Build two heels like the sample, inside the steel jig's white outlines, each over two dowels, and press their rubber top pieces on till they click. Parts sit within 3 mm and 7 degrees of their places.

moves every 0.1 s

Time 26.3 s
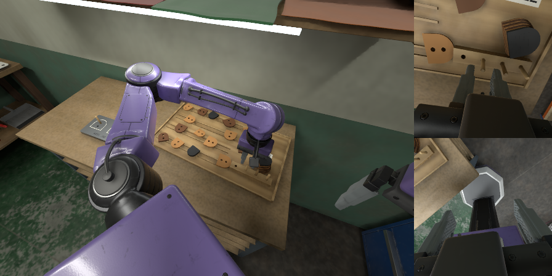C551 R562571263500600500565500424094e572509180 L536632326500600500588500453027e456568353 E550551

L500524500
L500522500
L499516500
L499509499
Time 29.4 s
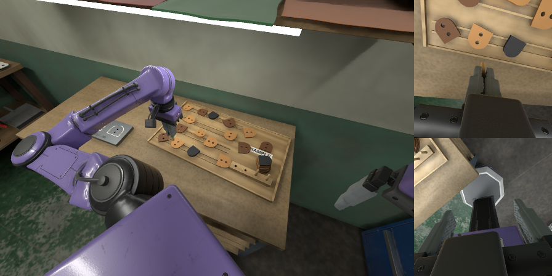C551 R562572263500600500565500424094e572509180 L463621353501600500590499457006e396590306 E550551

L407499531500497501500
L407500530e492505464
L408500530500498501500e495500476
L410500531500498502500e496495487
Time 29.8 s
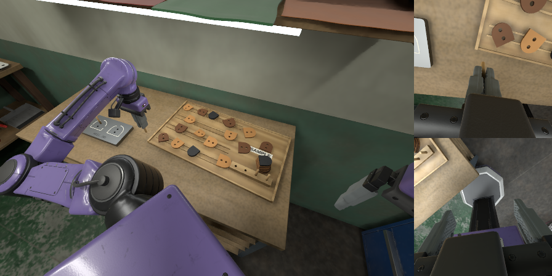C551 R562572263500600500565500424094e572509180 L433621363501600500591499459006e394593294 E550551

L411499532e498496496
L411499532501498502500e500497505
L411499530501498501500e501496511
L412499528501498501500e503497518
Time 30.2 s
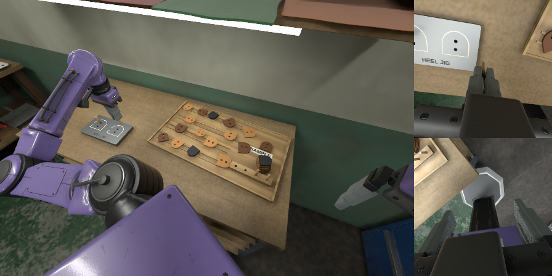C551 R562572263500600500565500424094e572509180 L405620373501600500592499461006e393591294 E550551

L417500527e506500524
L423501526501498502500e507496529
L432506524e508495532
L441511521e510498531
